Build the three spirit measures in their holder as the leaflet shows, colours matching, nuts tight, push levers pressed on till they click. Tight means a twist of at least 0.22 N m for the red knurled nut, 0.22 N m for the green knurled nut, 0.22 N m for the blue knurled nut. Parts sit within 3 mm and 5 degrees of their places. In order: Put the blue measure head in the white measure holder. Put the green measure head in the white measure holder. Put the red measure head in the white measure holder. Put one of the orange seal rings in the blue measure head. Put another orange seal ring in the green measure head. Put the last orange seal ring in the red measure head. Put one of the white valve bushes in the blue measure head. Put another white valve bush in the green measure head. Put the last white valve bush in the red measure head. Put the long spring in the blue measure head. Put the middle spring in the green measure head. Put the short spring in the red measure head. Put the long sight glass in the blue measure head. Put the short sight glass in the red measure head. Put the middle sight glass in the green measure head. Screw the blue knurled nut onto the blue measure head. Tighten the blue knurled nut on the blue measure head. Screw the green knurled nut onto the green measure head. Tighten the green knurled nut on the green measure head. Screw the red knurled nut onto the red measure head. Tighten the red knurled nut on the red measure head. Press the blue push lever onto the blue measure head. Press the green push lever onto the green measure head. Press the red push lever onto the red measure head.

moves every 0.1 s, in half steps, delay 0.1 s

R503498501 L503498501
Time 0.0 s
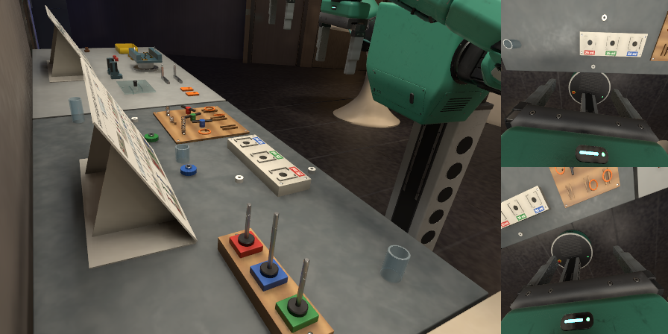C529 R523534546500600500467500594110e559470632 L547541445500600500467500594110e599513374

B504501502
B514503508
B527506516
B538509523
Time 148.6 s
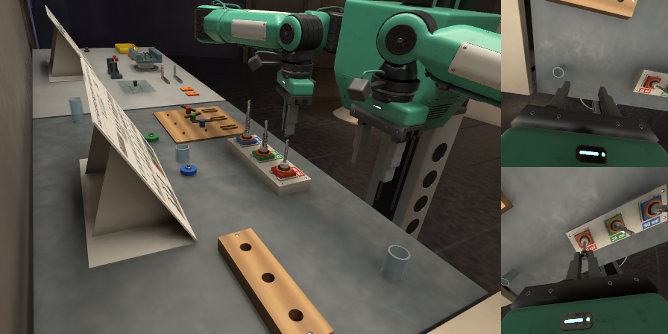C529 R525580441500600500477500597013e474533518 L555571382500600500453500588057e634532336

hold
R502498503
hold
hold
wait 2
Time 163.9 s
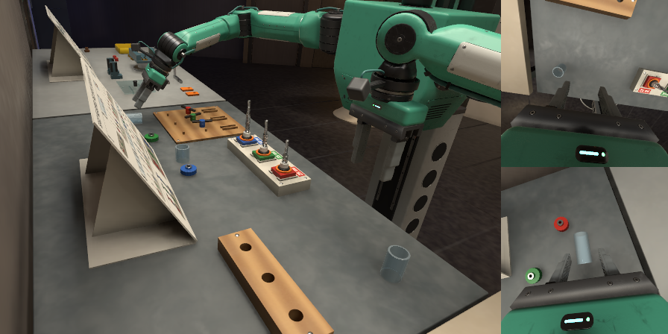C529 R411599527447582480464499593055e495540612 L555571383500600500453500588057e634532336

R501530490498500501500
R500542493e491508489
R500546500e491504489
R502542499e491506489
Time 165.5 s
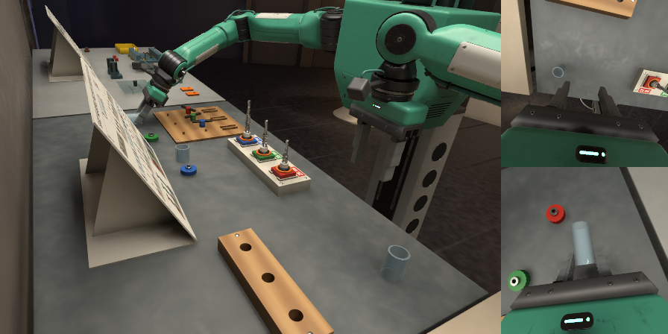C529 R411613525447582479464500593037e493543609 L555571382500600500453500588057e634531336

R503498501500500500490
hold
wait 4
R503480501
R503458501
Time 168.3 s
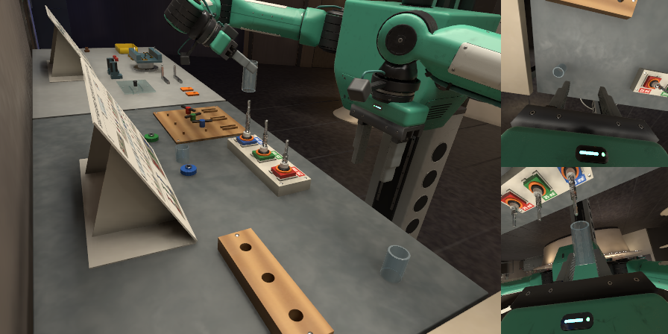C529 R504555485579558519476500597037e473526568 L555571382500600500453500588057e634532336

R503520501
hold
hold
hold
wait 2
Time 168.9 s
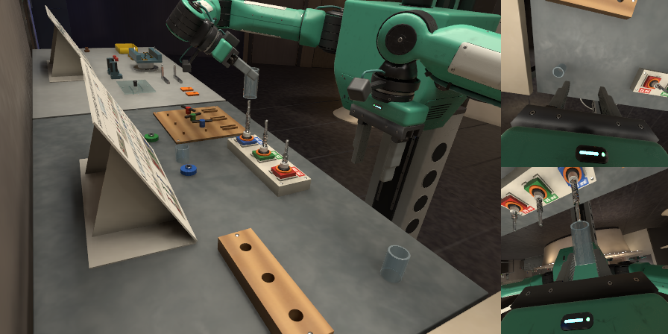C529 R505559485579558519477500597037e473528567 L555571382500600500453500588057e634532336

hold
hold
hold
R502500503
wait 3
R500518504
R500540504
R499564503
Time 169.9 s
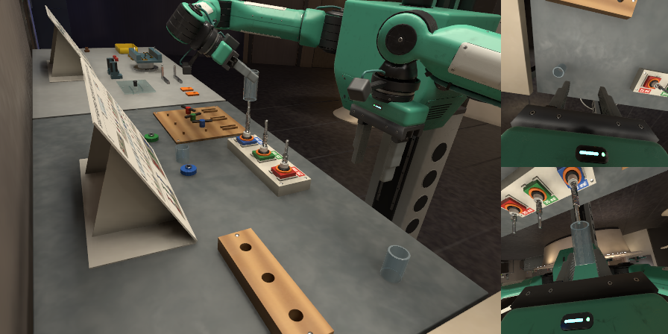C529 R505562486579558519477500597037e473529568 L555571382500600500453500588057e634532336

R498580501e497536495
R499586503e499534494
R499582503500500500500e500536496
R501564502e500530496
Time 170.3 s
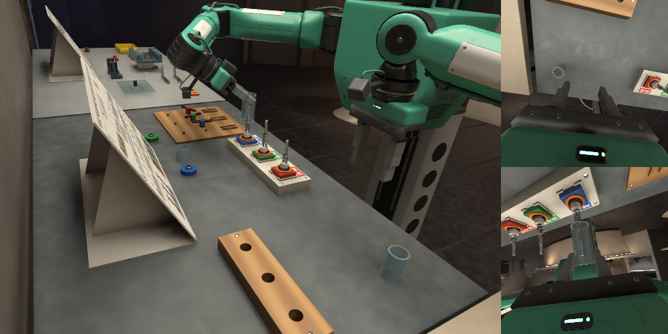C529 R504579486580557519477500597037e472536567 L555571382500600500453500588057e634532336

R503542501
R503522501
R502510499
R501506502
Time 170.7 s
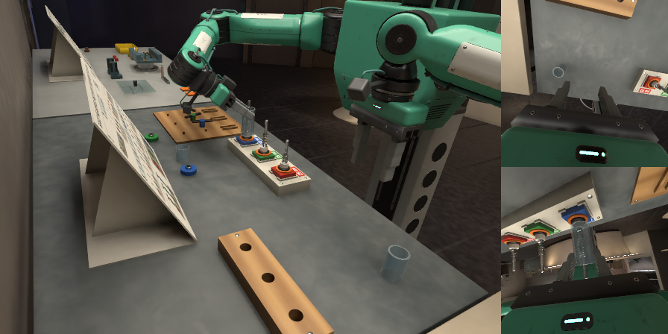C529 R504587486580557519477500597037e472541567 L555571382500600500453500588057e634532336

R501506502
R501504502
R501502502
R501502502
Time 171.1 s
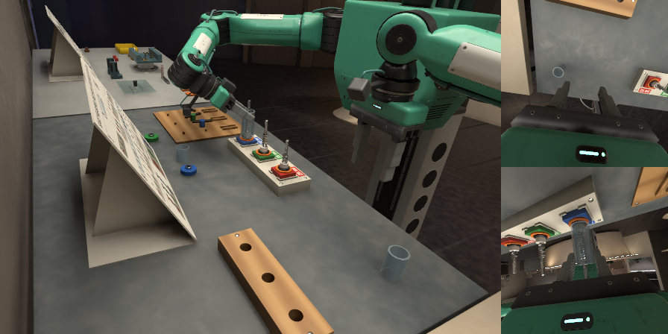C529 R504588485580557519477500597037e472542566 L555571382500600500453500588057e634532336

hold
R502502503
hold
hold
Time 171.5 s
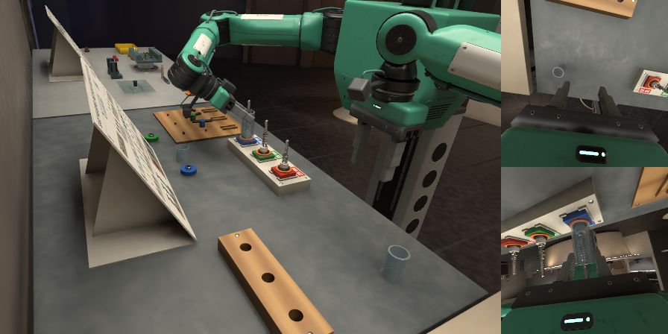C529 R504589486580557519477500597037e472542566 L555571382500600500453500588057e634532336

R501498502
R501498502500500500515
R501498502500500500512
hold
hold
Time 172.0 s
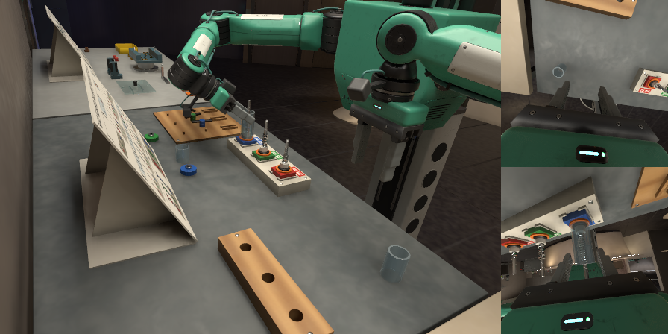C529 R504589486580557519477500597049e472542567 L555571382500600500453500588057e634532336

hold
hold
R501482502
R501462502
R503436501
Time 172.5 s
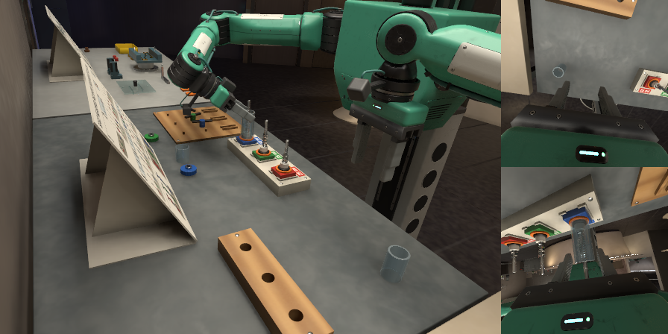C529 R504587486580557519477500597049e472541567 L555571382500600500453500588057e634532336

R502418499e498460501
R497410499e499458498
R491414496e499460494 Le496498500
R478442490499500505500
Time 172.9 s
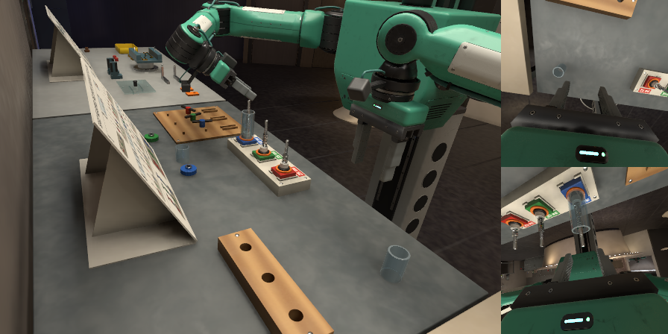C529 R504570485579558519477500597049e472534567 L555571382500600500453500588057e634531336

R461478481498500515508
R440526473492500537500
R420562464486500559500
R414580460483500573500e499484487
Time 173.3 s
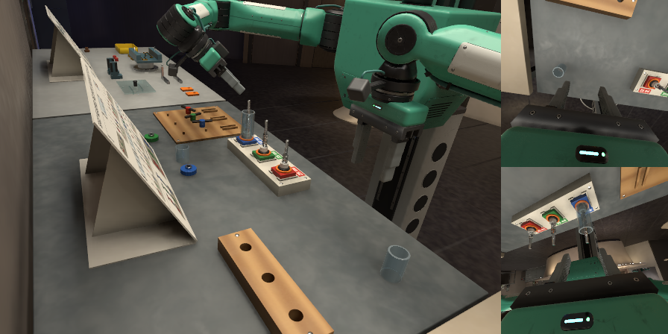C529 R493569480567573516477500597057e472529564 L555571382500600500453500588057e634531336

R410580462481500578500e500482493
R405580461481500581500e500486493
R402578460482500576500
R414572465487500552500
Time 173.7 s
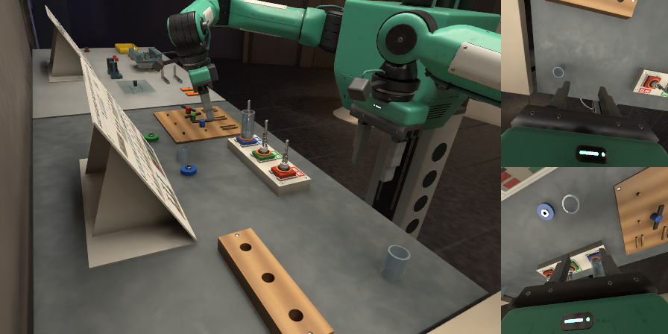C529 R474586471519598505477500597057e472526562 L555571382500600500453500588057e634532336

R429562470493500527500
R448546479496500514500
R471530490
R489512497
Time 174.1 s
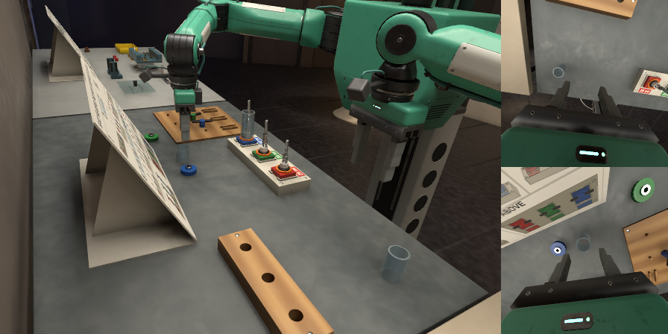C529 R460598465500600501477500597057e471529557 L555571382500600500453500588057e634532336

hold
hold
hold
hold
R501514502
